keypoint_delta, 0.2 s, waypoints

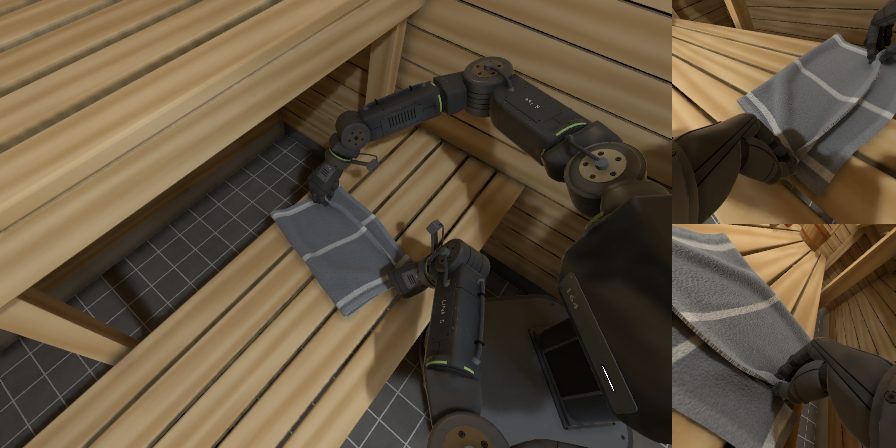R -14 732 522, 3 99 10, -73 9 -68, 0, tips 12 34 105, 18 47 106, 3 45 106, -11 39 102, -24 41 92. L 159 727 320, 15 87 47, 90 -32 31, 0, tips 12 -31 105, 17 -36 103, 3 -42 105, -11 -38 103, -23 -40 92. Camera 756, 1 85 52, 100 -1 0

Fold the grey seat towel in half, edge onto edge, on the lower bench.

R500500500515499514485502486t500485500i500512499m500516500r499520500l500521500 L500500500t501491498i500502499m500503499r500500500l500499500
